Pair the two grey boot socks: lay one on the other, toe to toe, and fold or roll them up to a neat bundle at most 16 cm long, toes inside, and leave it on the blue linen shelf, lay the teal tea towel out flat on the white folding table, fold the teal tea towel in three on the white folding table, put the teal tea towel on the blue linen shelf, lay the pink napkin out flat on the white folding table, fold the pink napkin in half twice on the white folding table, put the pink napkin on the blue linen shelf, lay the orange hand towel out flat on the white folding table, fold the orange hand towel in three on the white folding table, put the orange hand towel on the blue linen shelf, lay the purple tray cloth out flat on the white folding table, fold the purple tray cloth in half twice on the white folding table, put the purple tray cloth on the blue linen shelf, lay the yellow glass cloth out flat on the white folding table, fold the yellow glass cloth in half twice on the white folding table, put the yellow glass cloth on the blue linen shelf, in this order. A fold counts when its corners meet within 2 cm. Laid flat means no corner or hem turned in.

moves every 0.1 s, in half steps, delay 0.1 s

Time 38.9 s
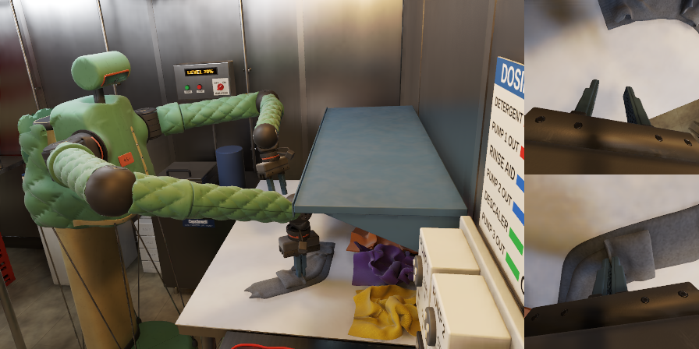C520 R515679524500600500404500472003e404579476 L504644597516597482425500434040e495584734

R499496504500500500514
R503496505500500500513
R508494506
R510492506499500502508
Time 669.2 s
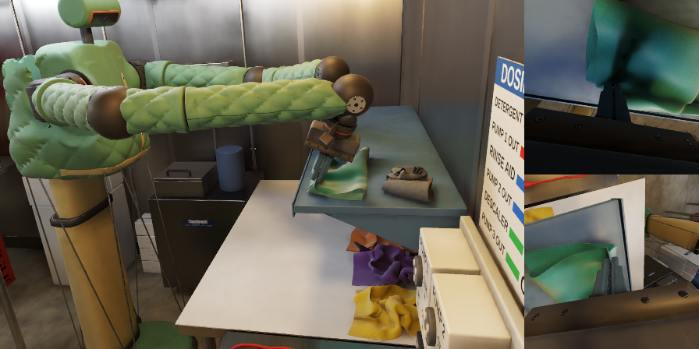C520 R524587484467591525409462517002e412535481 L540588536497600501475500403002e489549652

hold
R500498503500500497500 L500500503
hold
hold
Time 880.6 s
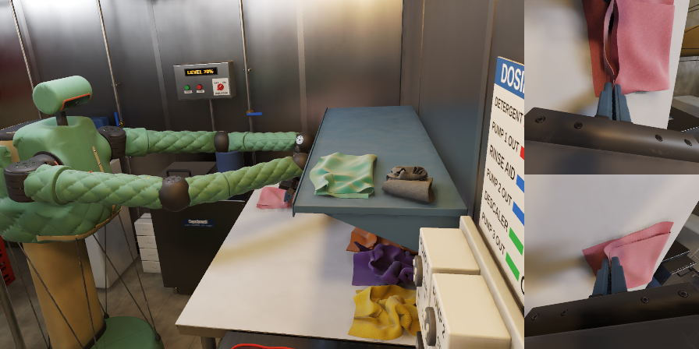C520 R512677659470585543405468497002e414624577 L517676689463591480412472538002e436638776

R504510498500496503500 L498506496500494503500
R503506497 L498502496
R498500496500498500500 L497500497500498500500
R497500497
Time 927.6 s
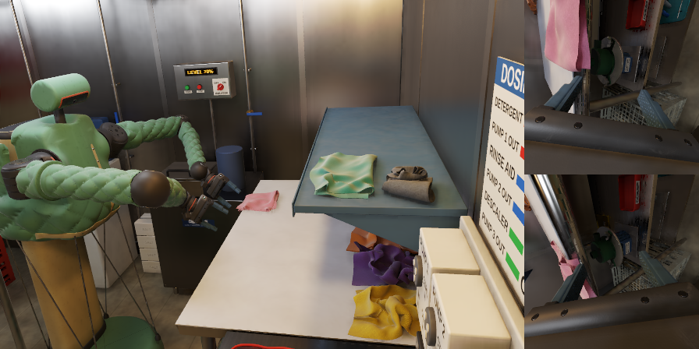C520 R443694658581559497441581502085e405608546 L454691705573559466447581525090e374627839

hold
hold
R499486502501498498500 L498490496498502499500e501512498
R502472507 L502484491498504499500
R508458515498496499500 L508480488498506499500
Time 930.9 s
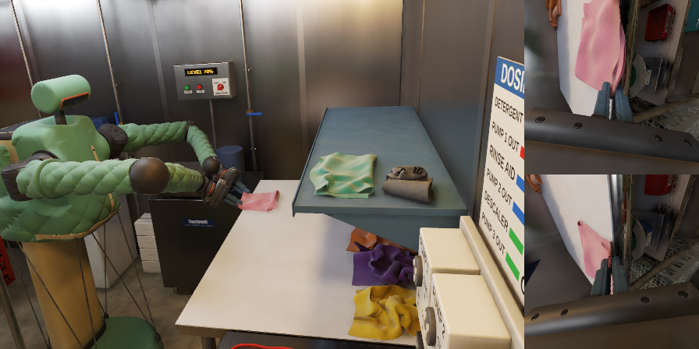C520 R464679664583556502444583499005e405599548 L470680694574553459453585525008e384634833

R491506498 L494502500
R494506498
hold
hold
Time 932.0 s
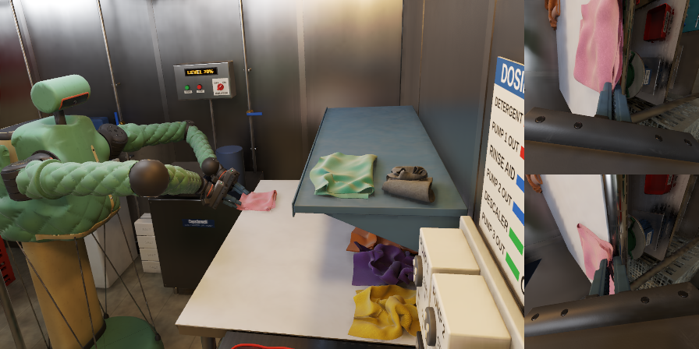C520 R463680663583555502445583499018e405600548 L469681695574553459453585525003e383634833

R503490497499500502508 L501486496500500500524
R503490500499500502500 L504484495
R503490500500500503516 L504484495501500498516
L501488496
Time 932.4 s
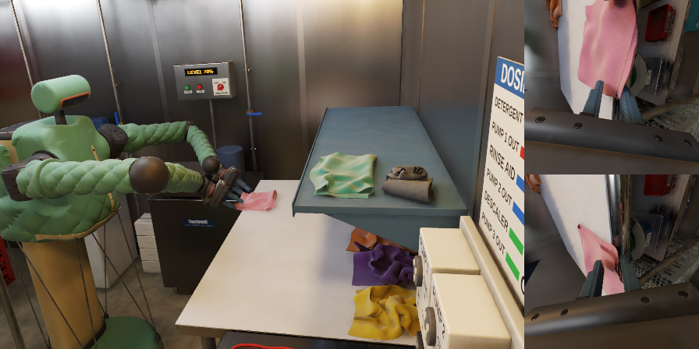C520 R464679663583556502444583498032e405598548 L471679694574553459453585525032e384634833

R501492498 L500490497
L498492499
R498496499
hold
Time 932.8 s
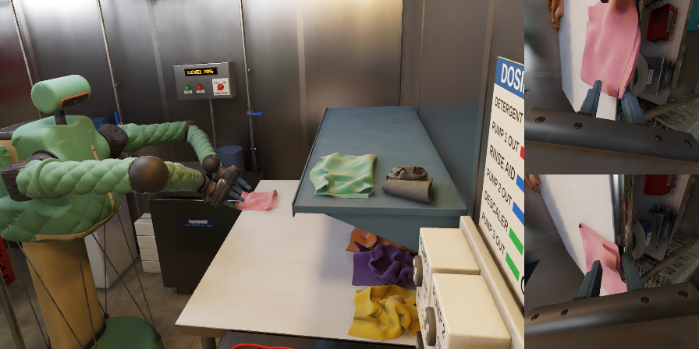C520 R465679663582557502443582499032e404597548 L471678694574553459454585526032e385634832

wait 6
R496498499500500500495 L498496499
R496498499500500500484 L498494499500500500504
R494498498 L500492497
R493498499498500499480 L500492497
R492498501 L501492496
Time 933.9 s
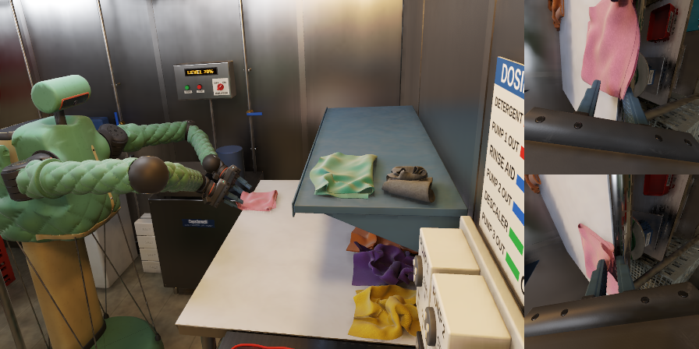C520 R464679663582557502443582498007e404597548 L471677694574553459454585526036e385633832

R490498502500500500495 L503492497
R492498501 L503492497499500502500
R493502499500500500500 L501492498
L503494497500500500503
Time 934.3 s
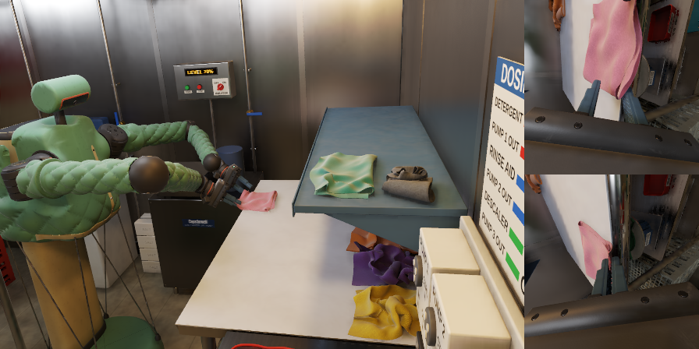C520 R463679664583556502444583498004e405597548 L472676693574553459453585525036e385633832

L501498496500500500497
L502498494
L504498495500500500493
hold
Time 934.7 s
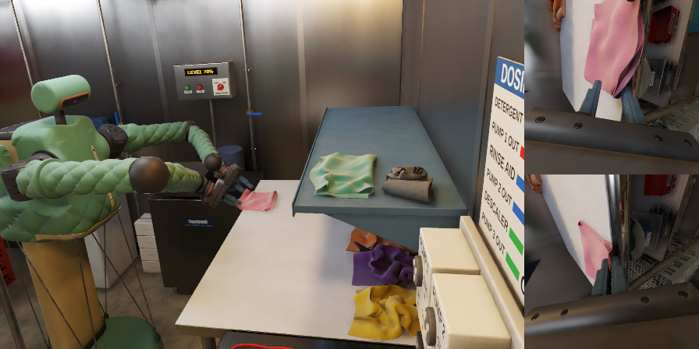C520 R463679664583556502444583498004e405598548 L473676693574553459453585525032e386634831

L500496497501500498494
L497498497
L496500499500500500490
L494504500
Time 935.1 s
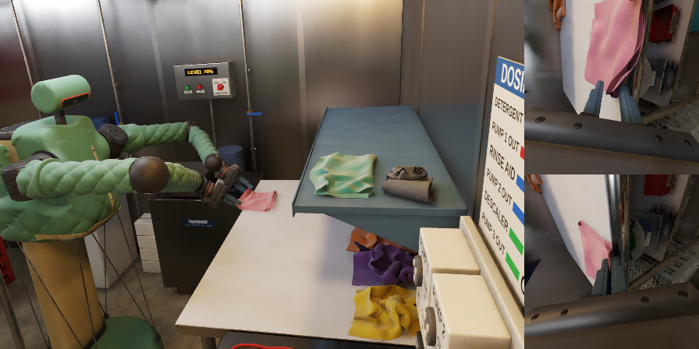C520 R463679664583556502444583498004e405598548 L474676692574553459454585526017e387634831

L492506501500500500492
L490506502
L492506503500500500495
L493504502
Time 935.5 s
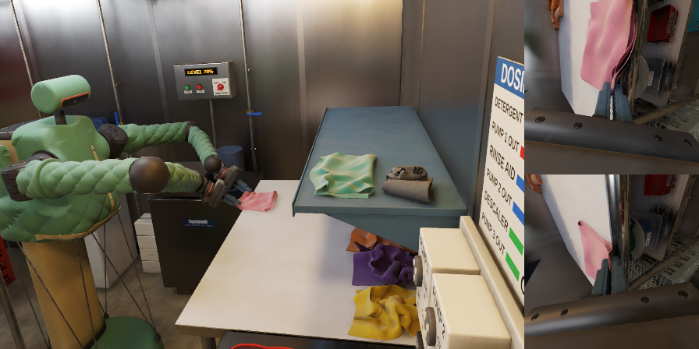C520 R463679664583556502444583498004e405598548 L472678693574553459453585525003e386634831

L494502500
L497500500
hold
hold
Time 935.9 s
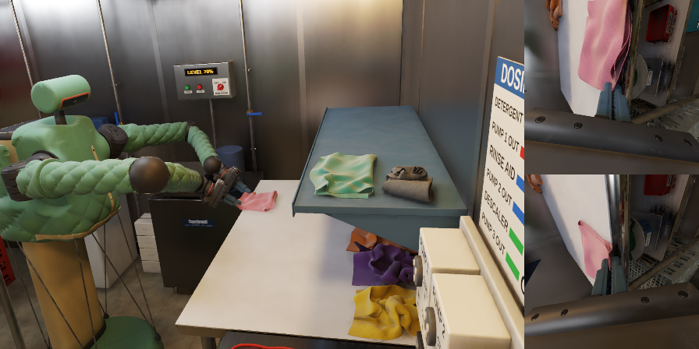C520 R463679664583556502444583498004e405598548 L472679693574553459453585525003e385634832

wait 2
R498492499500500503500 L500488497
R501480498502500504500 L504476495502500501500
R507464495502500507500 L507460495502500504500
R514448493502500507500 L508448497502500507500
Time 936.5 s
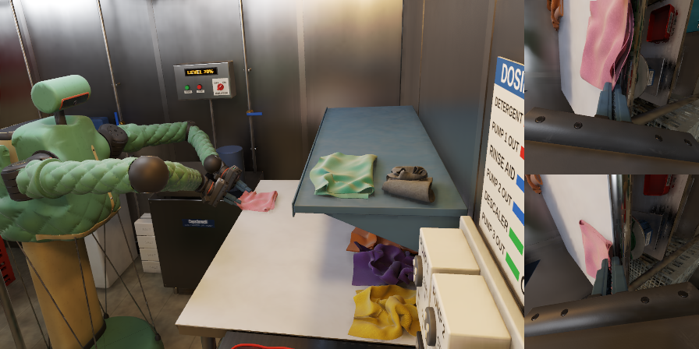C520 R463677664582557502443582499003e404597548 L473677693574554459453584526003e386634832

R515440492502500507500 L508440497502500510500
R514438493503500508500e488462492 L510436495503500508500
R516438493503500508500 L510436495503500508500e523486488
R518440494502500510500 L510440495502500510500
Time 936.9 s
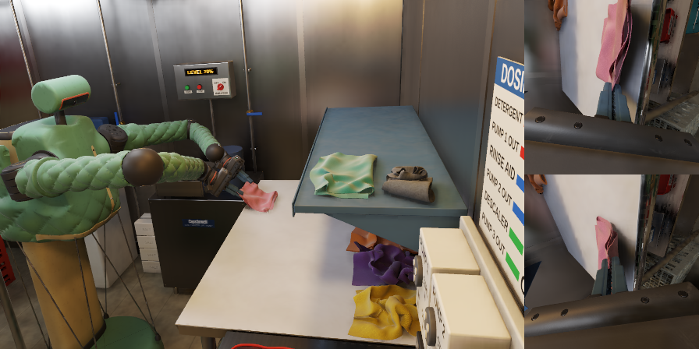C520 R467666662579562503438579500003e401588545 L475665693571559460448581527003e388631831

R520440496502500510500 L512440492502500510500
R521440494503500508500 L515440492503500508500
R519440493504500511500 L518438491505500510500
R516436493504500511500 L518432491504500511500
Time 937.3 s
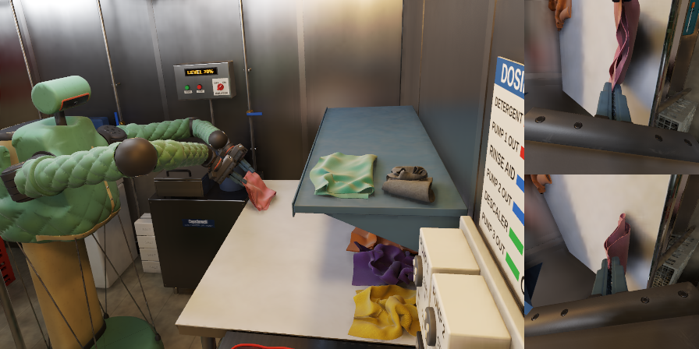C520 R471654661574567504433574502003e399581542 L478653691566564461443577529003e393628828

R515436492503500508500e492472501 L515434492502500510500
R514438493503500508500 L511436493502500510500
R508440494503500508500 L507440495502500507500
R505438494502500507500 L504440495503500505500
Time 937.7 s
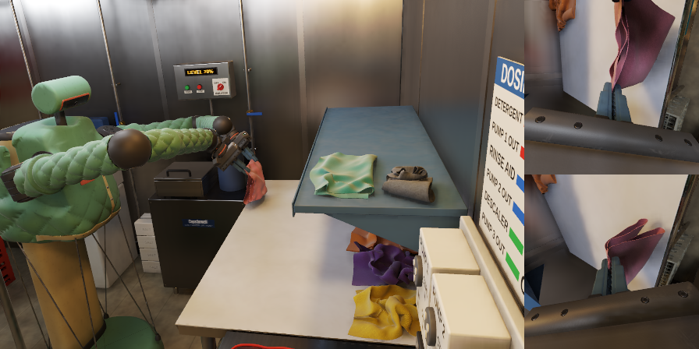C520 R476641660569572506428569503003e395574541 L482640690561570463437571530003e399625824

R504436495500500506500 L503436500503498505500
R504432495500500506500e495474506 L503432503502498507500
R503428497503500505500 L501430498500500506500
R501428498503500505500 L498430496502500504500
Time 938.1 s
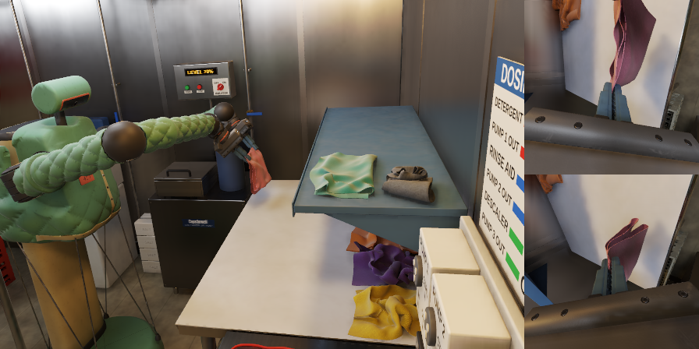C520 R477627659565575506424565504003e393567540 L483626690558573464433568531003e404622820

R498436499502500504500 L498436496502500504500
R497448500500500503500 L503446497502500504500
R497460500500500503500 L501458498
R497472500 L497472497
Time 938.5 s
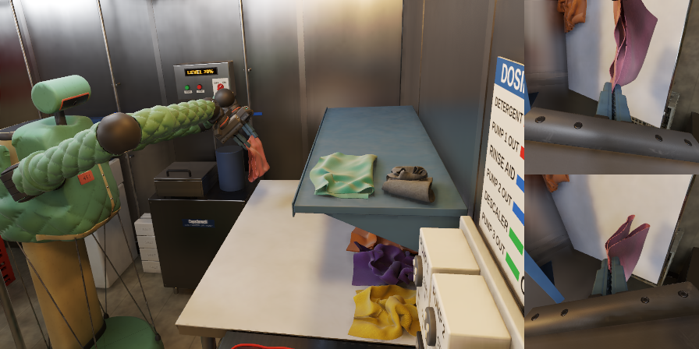C520 R478614659563577508422563505003e391562540 L484613690555576465431565532003e408618816

R497484500 L496482499
hold
hold
hold
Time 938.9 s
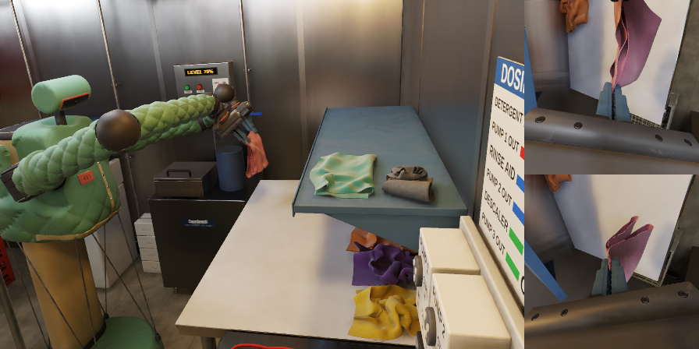C520 R478611660562578507422562505003e390560541 L484610690555576465431565532003e409617815

hold
hold
hold
hold
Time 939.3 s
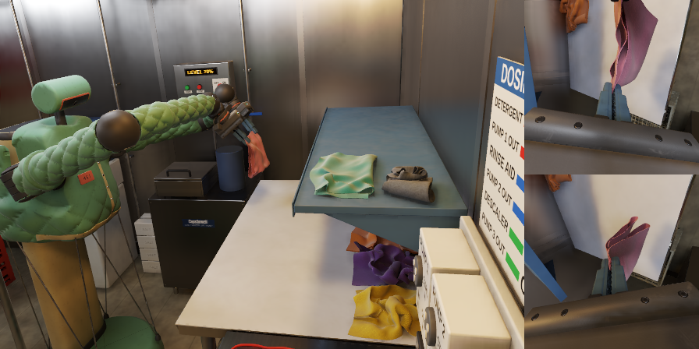C520 R478611660562578507422562505003e390561541 L484610690555576465431565532003e409617815

hold
hold
hold
hold
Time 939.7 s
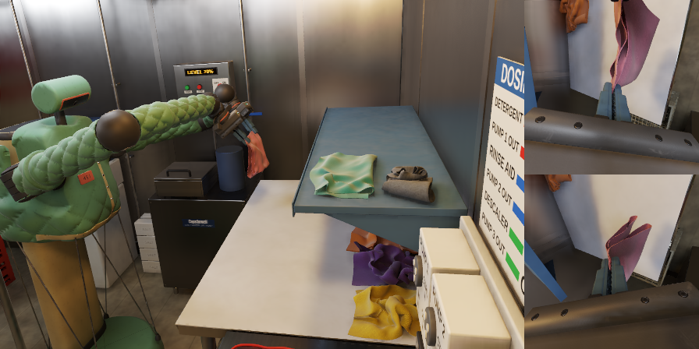C520 R478611660562578507422562505003e390561541 L484610690555576465431565532003e409617815

hold
hold
hold
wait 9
R496492499e506502508 L497494497e503496497
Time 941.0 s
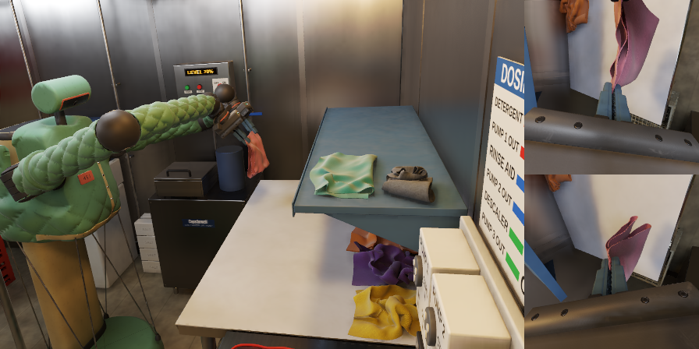C520 R478611660562578507422562505003e390561541 L484610690555576465431565532003e409617815

R496486499e506494508 L497488497e503488497
R496478499e508488506 L496478499e504484495
R497470497e509484508 L496470499e504478495
R497462497e509476508 L497462497e505470494
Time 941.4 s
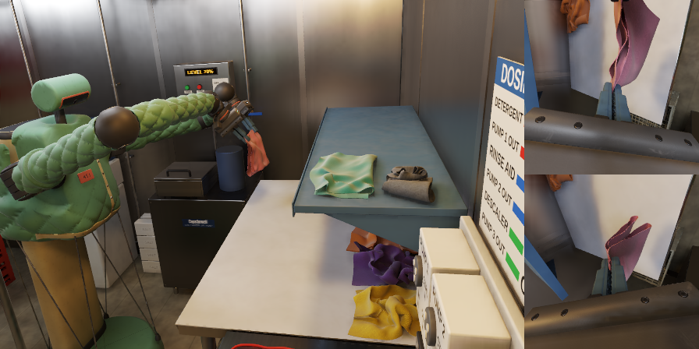C520 R478609660562578507422562505003e390557541 L484608690555576465431565532003e409615816

R497456497e509470508 L497454497e505464494
R496448499e509466508 L496446499e506460492
R496442499e508462509 L497442500e506458492
R496446499e508464509 L497448497e506460492
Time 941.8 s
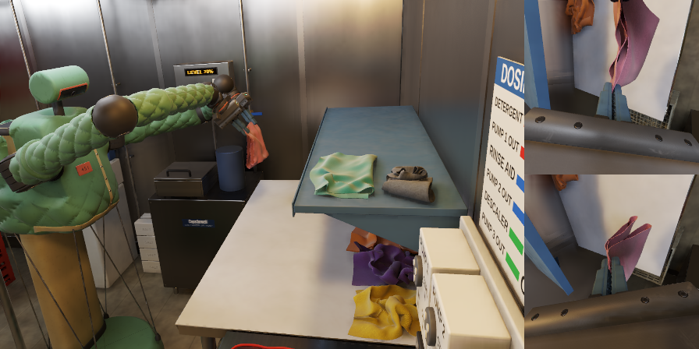C520 R478599660562578507422562505003e390549541 L484599690555576465431565532003e409606815

R498452499e509468508 L497452497e505462494
R498456499e509470508 L497454497e505464494
R497460497e509472508 L496458499e504468495
R496460499e510472506 L496460499e504466495
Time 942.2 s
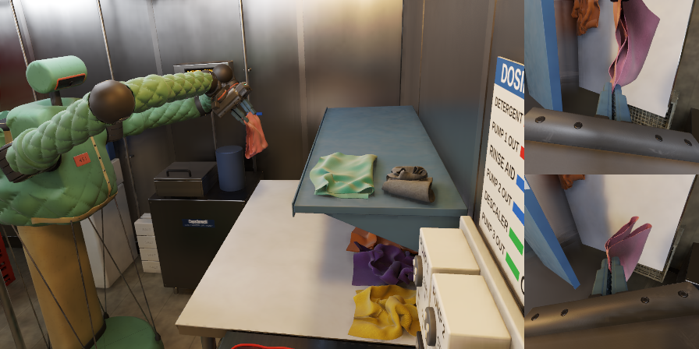C520 R478589660562578507422562505003e390539541 L484589690555576465431565532003e410596815

R496456499e510468506 L497456497e504462495
R496452499e509466508 L497452497e505460494
R497454497e509470508 L496454499e505464494
R497454497e509470508 L496454499e505466494
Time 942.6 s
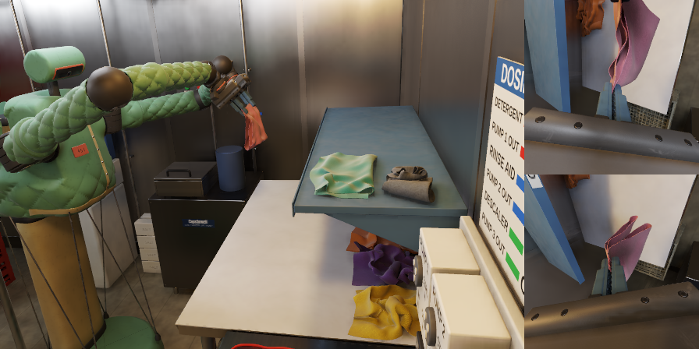C520 R478580660562578507422562505003e390530541 L484580690555576465431565532003e410587815

R496456499e509470508 L497456497e505464494
R496456499e509470508 L497456497e505464494
R497460497e510474506 L496460499e504466495
R497456497e509470508 L496456499e505464494
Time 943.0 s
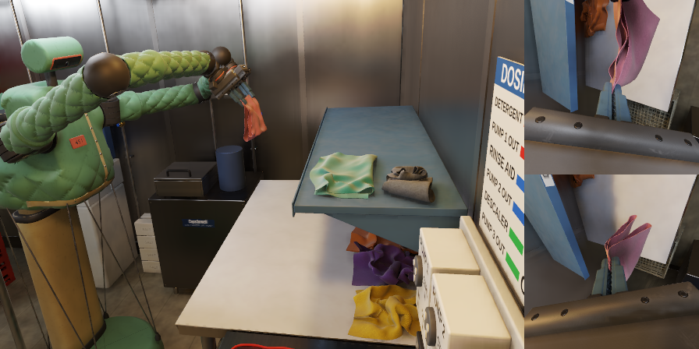C520 R478572660562578507422562505003e389521541 L484571690555576465431565532003e410579815

R496458499e509472508 L497456497e505466494
R496460499e511474509 L497458497e505468494
R496458499e511472509 L496458499e505466494
R496456499e509472508 L496458499e505466494
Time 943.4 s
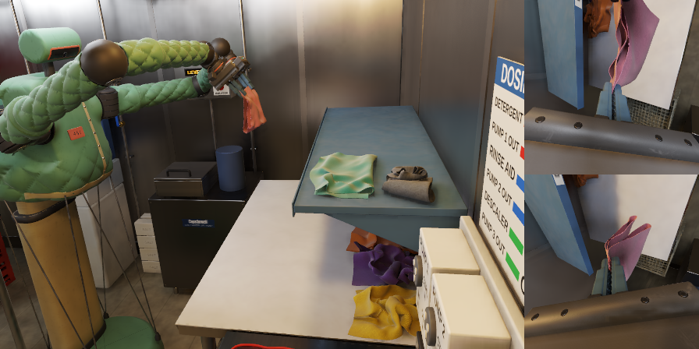C520 R478563660562578507422562505003e389513541 L484562690555576465431565532003e410570815

R496460499e509474508 L496460499e505468494
R497460497e509474508 L497458497e506468492
R497462497e510476506 L497460497e506470492
R497460497e512474508 L497460497e505468494
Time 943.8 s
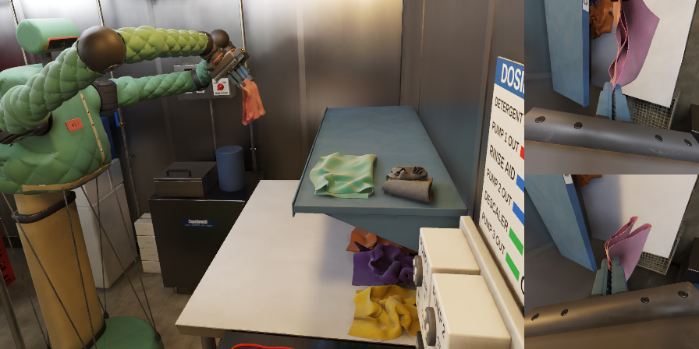C520 R478555660562578507422562505003e389505541 L484554690555576465431565532003e410562815

R496456499e511468509 L496456499e505462494
R494454498e509468508 L494454498e505462494
R494458498e511472509 L494458498e505466494
R496464499e512474508 L497464497e504466495
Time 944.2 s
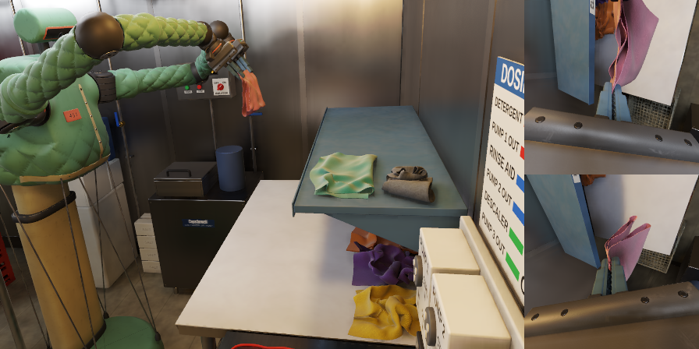C520 R478546660562578507422562505003e389496541 L484546690555576465431565532003e409553815

R496476499e513484509 L497474497e503474497
R497484497 L496482499
hold
hold
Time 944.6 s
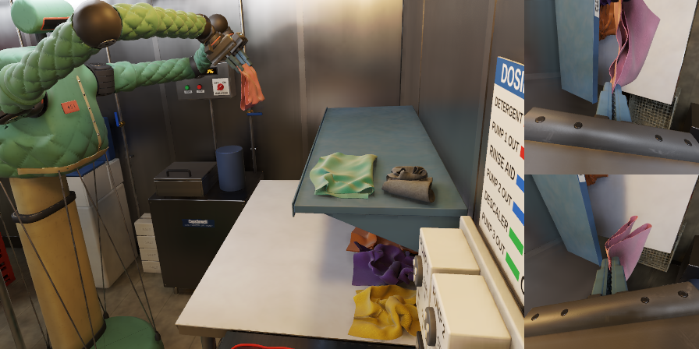C520 R478541660562578507422562505003e390490541 L484540690555576465431565532003e409547816

L497494497
hold
hold
hold
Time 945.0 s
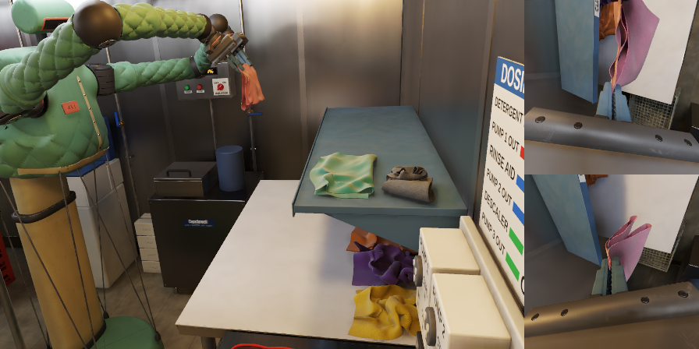C520 R478541660562578507422562505003e390490541 L484540690555576465431565532003e409547816

hold
B502501500
B505502500
B507503500
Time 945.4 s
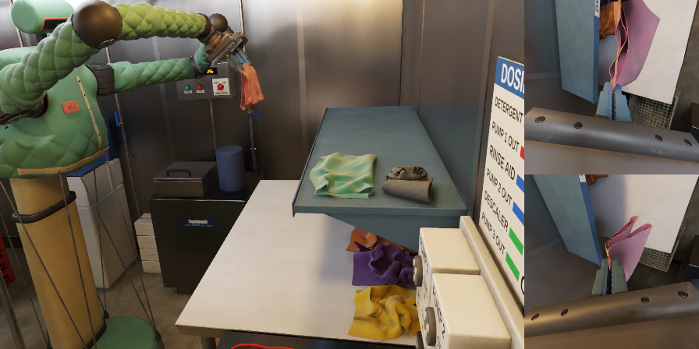C520 R478541660563578507422562505003e390490541 L484540690555576465431565532003e409547816

B510504500
B513505500
B515506500
B517507500
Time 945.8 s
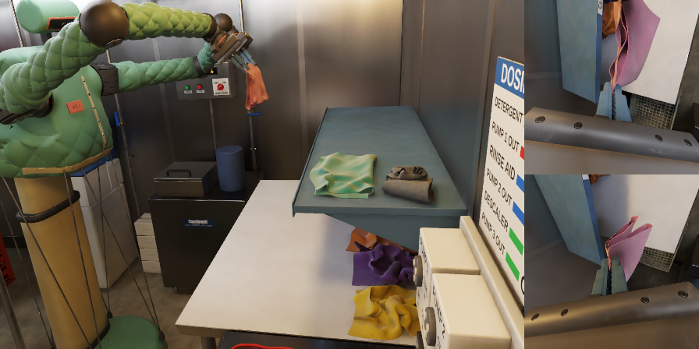C520 R484541660562578507422562505003e395490541 L490540690555576465431565532003e414547816

B520508500
B523509500
B524510500
B526511500
